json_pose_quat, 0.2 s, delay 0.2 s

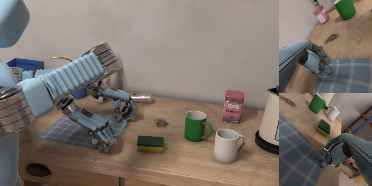R 427 60 896, -3 3 -100, 72 -69 -5, 10, tips 16 75 127, 25 103 127, 6 100 127, -11 101 123, -28 103 106. L 611 214 896, -5 1 -100, -99 16 5, 10, tips 17 -76 127, 25 -104 127, 6 -101 127, -11 -102 123, -27 -104 106. Camera -169 -1101 1643, 50 78 -38, 85 -53 5
{"right": {"position": [0.427, 0.060, 0.896], "rotation": [0.022, -0.920, -0.391, 0.007], "gripper": 0.010, "thumb": [0.016, 0.075, 0.127], "index": [0.025, 0.103, 0.127], "middle": [0.006, 0.100, 0.127], "ring": [-0.011, 0.101, 0.123], "little": [-0.028, 0.103, 0.106]}, "left": {"position": [0.611, 0.214, 0.896], "rotation": [0.015, 0.647, -0.762, -0.018], "gripper": 0.010, "thumb": [0.017, -0.076, 0.127], "index": [0.025, -0.104, 0.127], "middle": [0.006, -0.101, 0.127], "ring": [-0.011, -0.102, 0.123], "little": [-0.027, -0.104, 0.106]}}

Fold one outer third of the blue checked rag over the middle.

{"right": {"position": [0.423, 0.064, 0.894], "rotation": [0.022, -0.920, -0.390, 0.009], "gripper": 0.000, "thumb": [0.016, 0.078, 0.127], "index": [0.025, 0.095, 0.127], "middle": [0.006, 0.092, 0.127], "ring": [-0.011, 0.093, 0.122], "little": [-0.028, 0.095, 0.106]}, "left": {"position": [0.606, 0.217, 0.894], "rotation": [0.017, 0.648, -0.762, -0.020], "gripper": 0.000, "thumb": [0.017, -0.080, 0.126], "index": [0.025, -0.097, 0.127], "middle": [0.006, -0.092, 0.128], "ring": [-0.011, -0.094, 0.122], "little": [-0.027, -0.096, 0.106]}}
